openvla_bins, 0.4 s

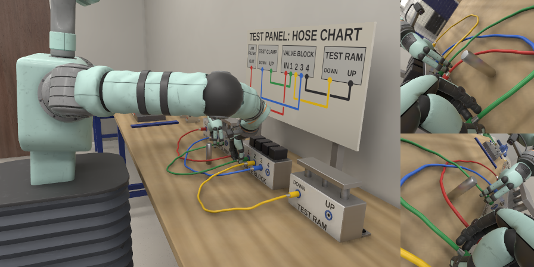R 121 82 1037, 9 95 30, -32 -26 91, 14, tips 13 25 105, 20 51 105, 7 52 106. L 60 37 1194, 10 95 31, -33 -26 91, 12, tips 13 -23 105, 23 -46 106, 5 -49 105. Base. Camera 411, 0 -96 -27

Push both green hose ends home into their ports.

128 128 128 130 127 127 69 128 126 128 128 132 128 127 131 128 128 128 128 128 128 128 69 127 128 128 127 121 128 128 122 128 128 128 128
